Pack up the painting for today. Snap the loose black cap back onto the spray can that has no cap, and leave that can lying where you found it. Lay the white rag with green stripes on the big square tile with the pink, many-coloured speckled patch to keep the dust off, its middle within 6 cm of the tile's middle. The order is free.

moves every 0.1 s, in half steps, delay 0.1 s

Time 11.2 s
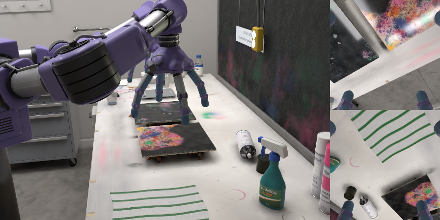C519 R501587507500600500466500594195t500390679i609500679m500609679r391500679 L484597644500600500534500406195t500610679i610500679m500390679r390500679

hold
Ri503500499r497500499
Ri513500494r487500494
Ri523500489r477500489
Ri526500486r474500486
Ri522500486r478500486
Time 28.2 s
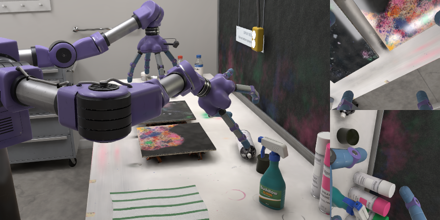C519 R559600541572551547569441458087t500447679i643500660m500553679r357500660 L485597644500600499534499406195t500610679i610500679m500390679r390500679

L531488441474496485500
L533488434468496484500
L535482432465496484500
L533478431465494484500
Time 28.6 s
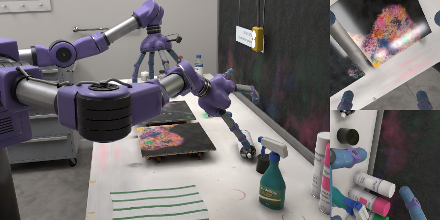C519 R559600541572551547569441458087t500447679i643500660m500553679r357500660 L492595631511597480536477409195t500610679i610500679m500390679r390500679

L532472432464494486500
L529468433463496488500
L525462435463496488500
L522458436463494488500
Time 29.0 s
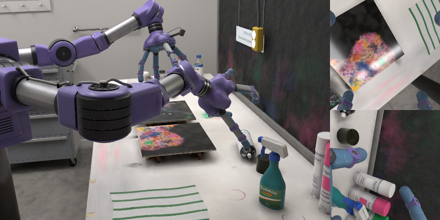C519 R559600541572551547569442458087t500447679i643500660m500553679r357500660 L498588616521588457535452420195t500610679i610500679m500390679r390500679

L520454439462496489500
L519450441462496492500
L516446446461496494500
L513442447461498494500
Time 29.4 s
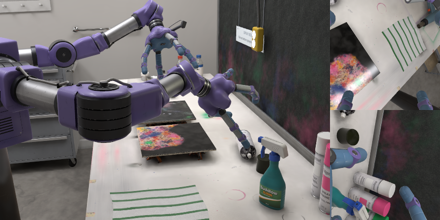C519 R559600541572551547569441458087t500447679i643500660m500553679r357500660 L503578602528572436534431436195t500610679i610500679m500390679r390500679

L510438452461498494500
L508438455463498495500
L507448464467498495500
L504460472473500497500
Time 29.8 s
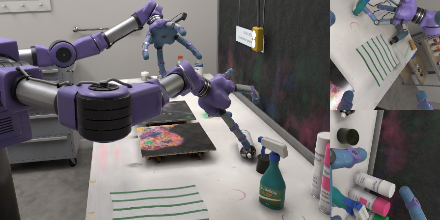C519 R559600541572551547569442458087t500447679i643500660m500553679r357500660 L505564591532552420532415458195t500610679i610500679m500390679r390500679

L503478485
hold
L500498500498500499500
hold
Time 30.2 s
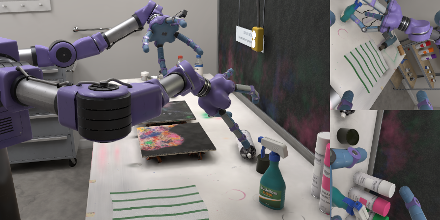C519 R559600541572551547569442458087t500447679i643500660m500553679r357500660 L506560588532544416531411465195t500610679i610500679m500390679r390500679

hold
R491524506502500504500 L499516521507498500500
R482546510503500509500 L497530541513496501500
R481550511503500509500 L494536553518496502500
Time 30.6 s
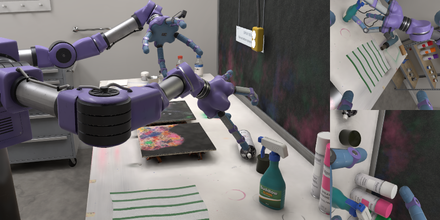C519 R558604542571552548570443457087t500447679i643500660m500553679r357500660 L506562591533547418531413463195t500610679i610500679m500390679r390500679

R484542514505498508500 L493534555519496503500
R489536514504500505500 L489534557521494501500
R495532516504500505500 L489534562521494501500
R500528519504500505500 L489536565521496504500
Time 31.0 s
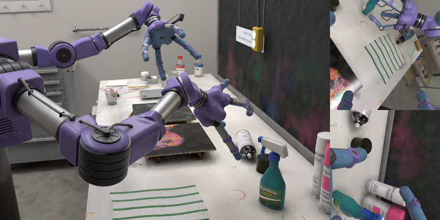C519 R555612545568554550574449456087t500447679i643500660m500553679r357500660 L504569603535558426534419453195t500610679i610500679m500390679r390500679

R503522521502502504500 L485534567523496505500
R506516528 L482536572524494504500
R511514531501502503500 L479538577523494505500
R516510534 L475536579524494506500
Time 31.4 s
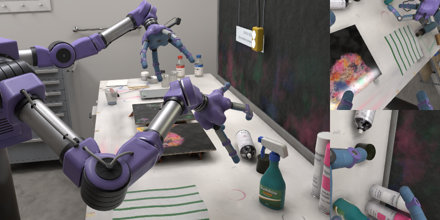C519 R556616549566556550575451455087t500447679i643500660m500553679r357500660 L500578618536570438538428442195t500610679i610500679m500390679r390500679

R521508537499500502500 L473534582526496507500
R525506547496500502500 L470534583525496509500
R529506555493498503500 L466532585525494509500
R531506563490498505500 L465530584525494509500
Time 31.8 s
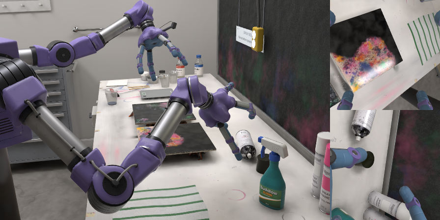C519 R560618558565558550576452457087t500447679i643500660m500553679r357500660 L494585636533581452544442432195t500610679i610500679m500390679r390500679

R534506569488496507500 L463528583524496511500
R534508579485494509500 L461524582521496511500
R533512586481492511500 L458522580521496511500
R531520589477490514500 L457520577521496511500
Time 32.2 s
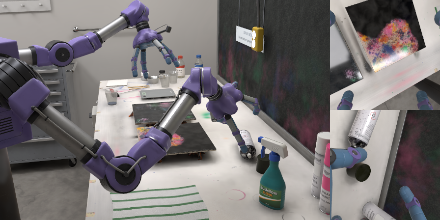C519 R567620573558566547581453465087t500447679i643500660m500553679r357500660 L486591654528590467550457425195t500610679i610500679m500390679r390500679

R527528584473488516500 L456518572521496511500
R520536568472488518500 L458514565520496510500
R517542551472488518500 L458512565518496512500
R514548530474492519500 L458510561517496511500
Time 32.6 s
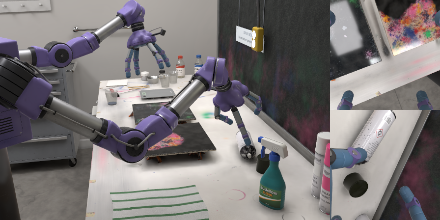C519 R572627589545581538589459482087t500447679i643500660m500553679r357500660 L476595670521596481555472421195t500610679i610500679m500390679r390500679

R511552512475494520500 L458510558516496513500
R507560493478496519500 L456508557514496511500
R504560486479498517500 L460504550512498510500
R503540488486500510500 L475504531510498507500
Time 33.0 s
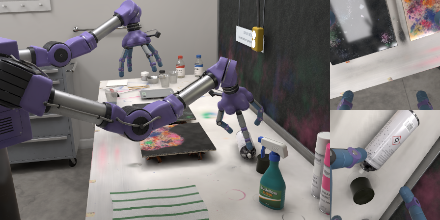C519 R573641591530593523595471494087t500447679i643500660m500553679r357500660 L466597684513599492559486420195t500610679i610500679m500390679r390500679

R500514496495500504500
R500502496 L500500500
hold
hold
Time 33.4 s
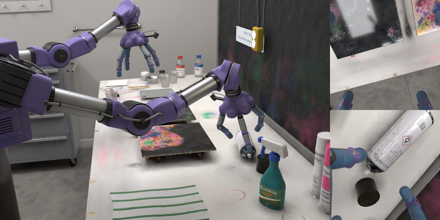C519 R573643590528594521596473494087t500447679i643500660m500553679r357500660 L465597685512599495560489421195t500610679i610500679m500390679r390500679

R504522505500502500500
R510544511
R512556515500502500500
R513554513
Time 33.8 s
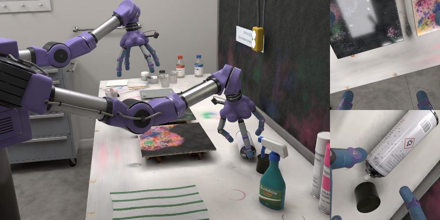C519 R574649591528594521596473493087t500447679i643500660m500553679r357500660 L465597685512599495560489421195t500610679i610500679m500390679r390500679

R512554508
R512550503
R512546500
R512538500
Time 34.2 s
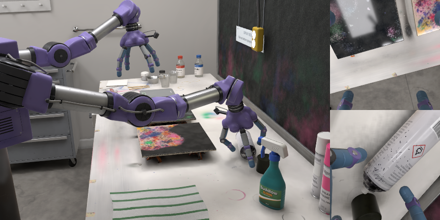C519 R577660592528594520596473493087t500447679i643500660m500553679r357500660 L465597685512599495560489421195t500610679i610500679m500390679r390500679

R507522500
hold
R501502498
Rt500506500i503500497m500494500r497500497
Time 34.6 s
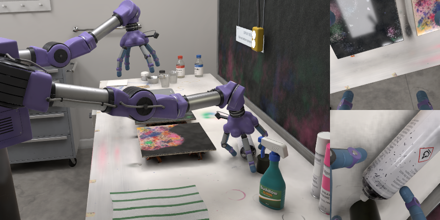C519 R578664592528594521596473493087t500447679i643500660m500553679r357500660 L465597685512599495560489421195t500610679i610500679m500390679r390500679

Rt500512500m500487500
Rt500512500
Rt500513500m500487500
Rt500502499m500497499
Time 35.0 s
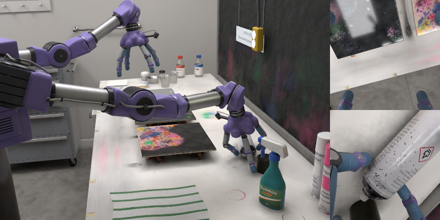C519 R578664592528594521596472493064t500458679i642500661m500542679r358500661 L465597685512599495560489421195t500610679i610500679m500390679r390500679

Rt500506498i502500498m500491497r498500498
Rt500510495i498500502m500483493r502500502
Rt500515494i494500505m500479491r506500505
R499496502500502500500t500514494i492500506r508500506
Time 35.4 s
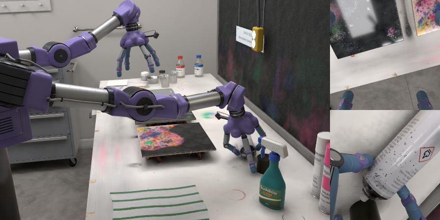C519 R578664592528594521596472493060t500460679i640500663m500540679r360500663 L465597685512599495560489421195t500610679i610500679m500390679r390500679

R498480503502510504500t500515494i492500506m500479491r508500506
R496460507504518505500i493500505r507500505
R496446507506524506500i493500504r506500504
R491444506507524507500i495500503r505500503
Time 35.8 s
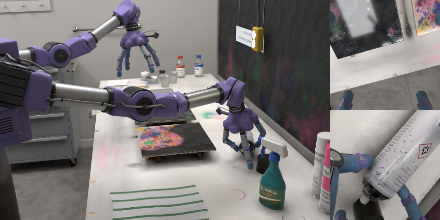C519 R577659593528594520595475484059t500461678i632500669m500539678r368500669 L465597685512599495560489421195t500610679i610500679m500390679r390500679

R491442506506526509500i495500503r504500502
R491444506506526509500i493500504r504500502
R491444511508528510500i494500503r505500503
R488450511508530510500r506500503
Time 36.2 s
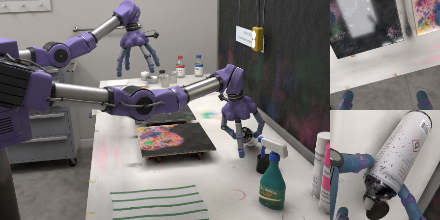C519 R576647595526595519592482465059t500461678i624500673m500539678r374500672 L465597685512599495560489421195t500610679i610500679m500390679r390500679

R483454515508532510500i497500502
R480458516508532510500i496500502
R479464517510532511500r503500501
R478468519508530510500i499500500r504500501
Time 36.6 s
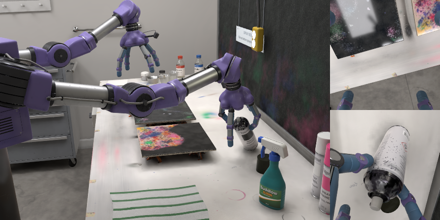C519 R572638598524595519582491443059t500461678i619500676m499539678r380500675 L465597685512599495560489421195t500610679i610500679m500390679r390500679

R478472519508528510500i499500500r504500502
R482476517507526507500
R490484508504516505500i497500501
R495494504
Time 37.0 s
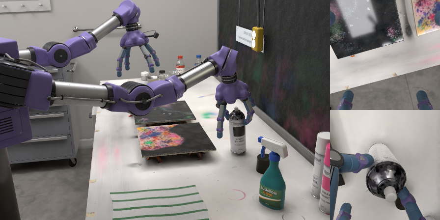C519 R568633601522596520569499428059t500461678i617500676m499539678r384500677 L465597685512599495560489421195t500610679i610500679m500390679r390500679

hold
hold
hold
hold
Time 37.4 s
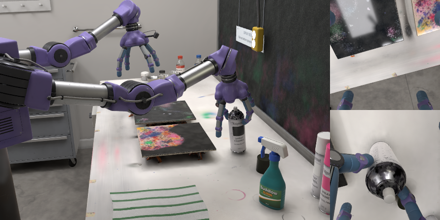C519 R567633601521596520569500427059t500461678i616500677m499539678r384500677 L465597685512599495560489421195t500610679i610500679m500390679r390500679

R500504500
R500512500
R500518500m502479492
R500516500
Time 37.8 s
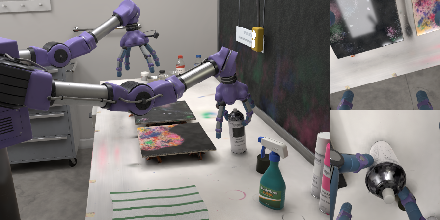C519 R568635602521596520569500427059t500461678i616500677m499539678r384500677 L465597685512599495560489421195t500610679i610500679m500390679r390500679

R500510500
R500508500t500511496m500484494
Rt500504499m499495498
Rt500499500m499501500
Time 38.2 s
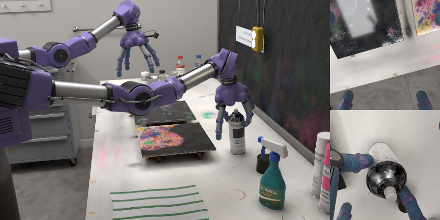C519 R568636602521596520569500427059t500461678i616500677m501540679r384500677 L465597685512599495560489421195t500610679i610500679m500390679r390500679

Rt500497500m499503500
Rt500495500m499505500
Rt500486500i515500492m499514500r485500492
Rt500488500i517500491m500512500r480500488
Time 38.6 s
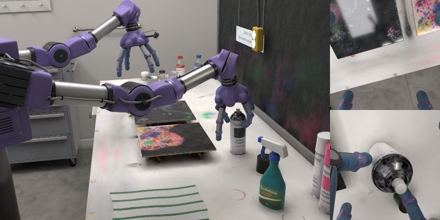C519 R568637602521596520569500428068t500456679i616500677m500544679r384500677 L465597685512599495560489421195t500610679i610500679m500390679r390500679

Rt500492500i517500490m500508500r479500487
Ri516500489r485500489
Ri514500490r489500491
Ri511500492r492500494
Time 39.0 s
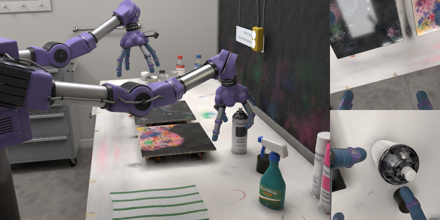C519 R568637602521596520569500428088t500446679i637500664m500554679r361500663 L465597685512599495560489421195t500610679i610500679m500390679r390500679

hold
Ri502500498
Rr499500499
Ri503500497
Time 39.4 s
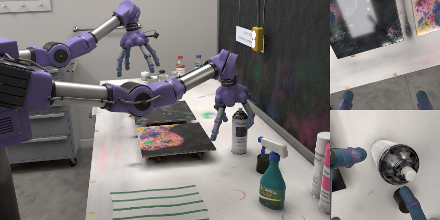C519 R568637602521596520569500428088t500446679i644500660m500554679r354500658 L465597685512599495560489421195t500610679i610500679m500390679r390500679

hold
R500488500500502500500
R500462500501504498500
R500434500501506498500
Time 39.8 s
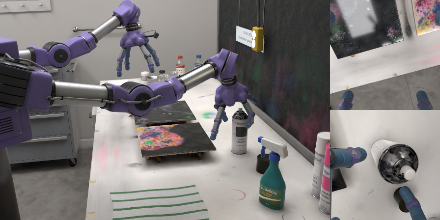C519 R568635602521596520568500427088t500446679i643500660m500554679r354500657 L465597685512599495560489421195t500610679i610500679m500390679r390500679

R500412496500508500500
R510416480501512498500
R527444451501518498500
R543478426501520498500
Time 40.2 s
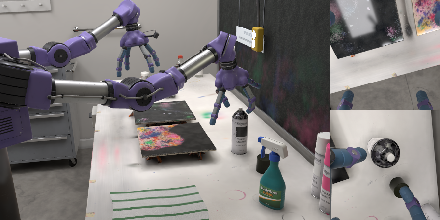C519 R569619599524595519563500422088t500446679i643500660m500554679r354500657 L465597685512599495560489421195t500610679i610500679m500390679r390500679

R552496412501522498500
R551510409501520498500
R551522409501520498500
R546542418502518497500
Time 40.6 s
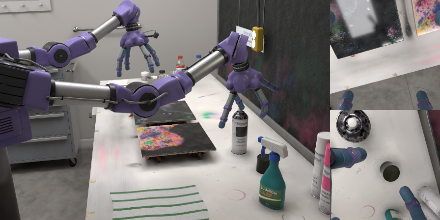C519 R580619581528595516550500413088t500446679i643500660m500554679r354500657 L465597685512599495560489421195t500610679i610500679m500390679r390500679

R538564434502514497500
R527584451501510498500
R521594464
R515586474498504499500
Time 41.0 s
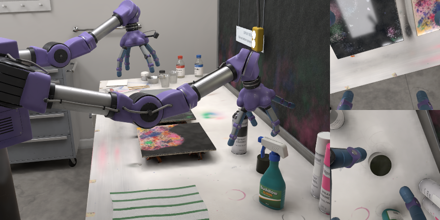C519 R587633568530594515542501409088t500446679i644500660m500554679r354500657 L465597685512599495560489421195t500610679i610500679m500390679r390500679

R510566480
R507542490
R503520495501500498500
hold
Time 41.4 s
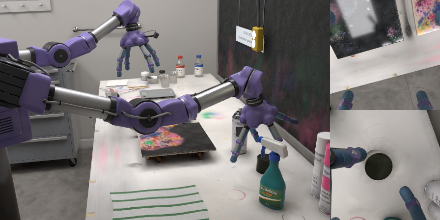C519 R589645564531594513540500408088t500446679i644500660m500554679r354500657 L465597685512599495560489421195t500610679i610500679m500390679r390500679

hold
hold
R500522500
R500542500
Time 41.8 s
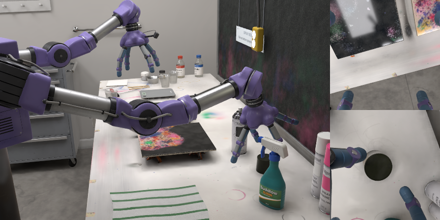C519 R590645564531594514540500408088t500446679i644500660m500554679r354500657 L465597685512599495560489421195t500610679i610500679m500390679r390500679

R499554502
R499550502
R500548500
R500542500
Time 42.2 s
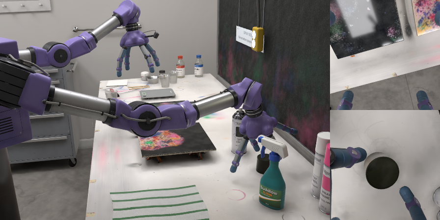C519 R589656564531594514540500408088t500446679i644500660m500554679r354500657 L465597685512599495560489421195t500610679i610500679m500390679r390500679

R500526500
hold
hold
Rt500506500i502500498m500494500
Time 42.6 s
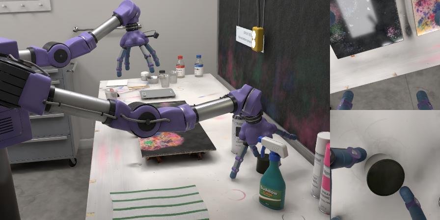C519 R589661564531594514540500408088t500446679i644500660m500554679r354500657 L465597685512599495560489421195t500610679i610500679m500390679r390500679

Rt500512500m500488500
Rt500512500m500488500
Rt500512500i503500497m500488500
Rt500511500m500488500
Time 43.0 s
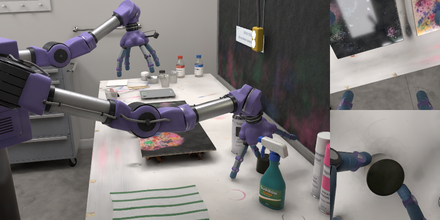C519 R589661564531594514540500408066t500458679i642500661m500543679r354500657 L465597685512599495560489421195t500610679i610500679m500390679r390500679

Rt500507497i502500498m500489496r502500502
Rt500516492i499500500m500475488r507500506
Rt500526485i496500503m500461476
R500496500t500528485i494500505m500460477r508500506
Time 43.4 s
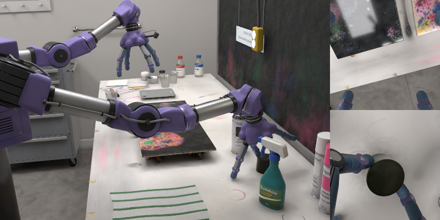C519 R589661564531594514540500408056t500462678i639500663m500538678r357500660 L465597685512599495560489421195t500610679i610500679m500390679r390500679

R501474503t500529485i495500504r508500506
R500450504500498500500i496500503r508500506
R497422508500496500500i497500502r508500505
R497406508500496500500i497500502r508500505
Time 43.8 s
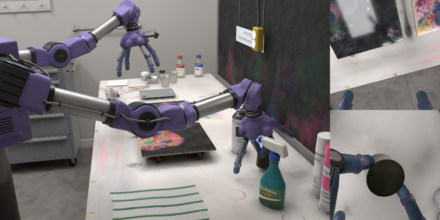C519 R589654565531594514541500409055t500463678i632500669m500537678r367500667 L465597685512599495560489421195t500610679i610500679m500390679r390500679

R496394509500496500500r508500505
R496394509499496502500i498500501r508500505
R495394511499494502500r509500505
R496394514i498500501
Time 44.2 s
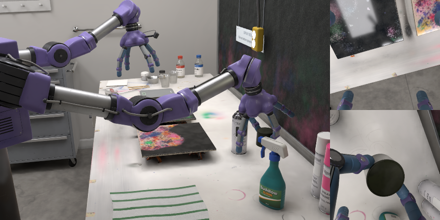C519 R589632567531594515544500410055t500463678i629500671m500537678r376500673 L465597685512599495560489421195t500610679i610500679m500390679r390500679

R492396523499494502500i496500502r505500502
R486404536499494502500i496500502r504500502
R477428561500492500500i496500502
R468454582500490500500i496500502r502500501
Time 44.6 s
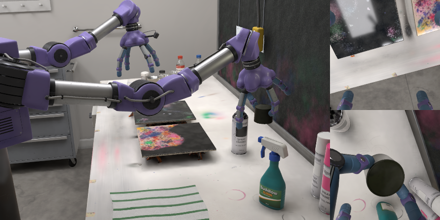C519 R586611573530594516548500412055t500463678i624500673m500537678r383500676 L465597685512599495560489421195t500610679i610500679m500390679r390500679

R464480593500490500500i495500502
R463494598500490500500
R464504596500492500500i496500502
R465504591500492500500i496500502
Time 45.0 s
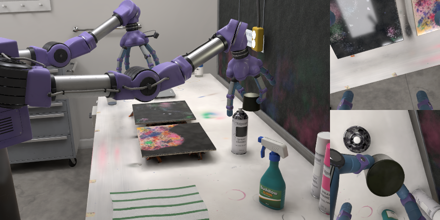C519 R579608592529594518554500416055t500463678i619500676m500537678r384500677 L465597685511599495560489421195t500610679i610500679m500390679r390500679

R471504574500492500500
R480500554
R489500528
hold
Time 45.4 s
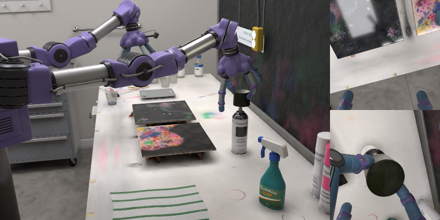C519 R573608606528594519558500418055t500463678i616500677m500537678r384500677 L465597685512599495560489421195t500610679i610500679m500390679r390500679

hold
hold
R502522501
R502542501
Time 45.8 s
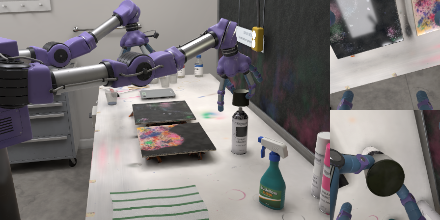C519 R573608607528594519558500418055t500463678i616500677m500537678r384500677 L465597685512599495560489421195t500610679i610500679m500390679r390500679

R501552503
R501544503
R499536502
R500532500
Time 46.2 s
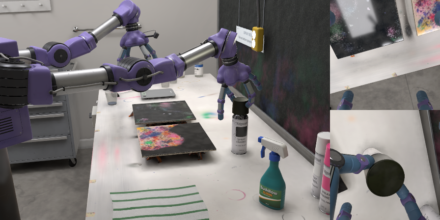C519 R573618607528594519558500418055t500463678i616500677m500537678r384500677 L465597685512599495560489421195t500610679i610500679m500390679r390500679

R502526501
R500522500
R499522497500498500500
R500518500
